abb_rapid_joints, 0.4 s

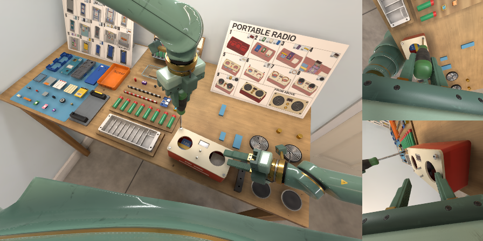R joints 51 60 -105 113 -144 -10 -78, 320 -109 104, 27 87 -42, -13 -40 -91, 49. L joints 119 13 -129 105 128 -65 138, 416 66 247, 0 0 -100, 70 -71 0, 29. Torso joints 415. Base. Camera 109 12 637, 52 9 -85, 17 -99 0
T_ROB_R: MoveAbsJ [51.5,60.1,-104.5,113.5,-144.0,-10.3,-78.1], vmax, fine, tool0;
T_ROB_R: g_MoveTo 49.1;
T_ROB_L: MoveAbsJ [119.5,13.5,-128.7,104.6,127.7,-64.6,138.2], vmax, fine, tool0;
T_ROB_L: g_MoveTo 28.5;
Set_torso [415.1];
Set_base [0.0,0.0,0.0];

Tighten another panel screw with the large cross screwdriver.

T_ROB_R: MoveAbsJ [51.7,59.9,-104.9,113.1,-143.9,-10.2,-77.8], vmax, fine, tool0;
T_ROB_R: g_MoveTo 50.5;
T_ROB_L: MoveAbsJ [118.6,12.9,-128.9,104.4,126.7,-63.9,138.6], vmax, fine, tool0;
T_ROB_L: g_MoveTo 19.4;
Set_base [0.0,-0.1,0.0];
